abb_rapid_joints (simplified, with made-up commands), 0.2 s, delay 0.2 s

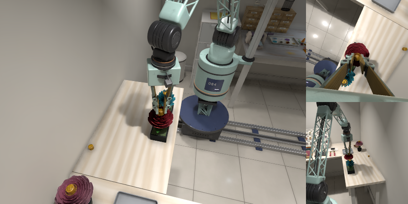R joints 24 31 100 0 49 -42, 726 -304 197, 1 0 -100, 31 -95 1, 24. Torso joints 21. Base. Camera 1278 -208 788, -69 -17 -70, -23 97 0
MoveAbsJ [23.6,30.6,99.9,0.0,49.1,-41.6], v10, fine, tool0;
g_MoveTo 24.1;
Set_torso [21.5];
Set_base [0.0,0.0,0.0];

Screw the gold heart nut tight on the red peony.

MoveAbsJ [23.5,30.6,99.8,-0.2,49.5,-4.2], v10, fine, tool0;
g_MoveTo 19.5;
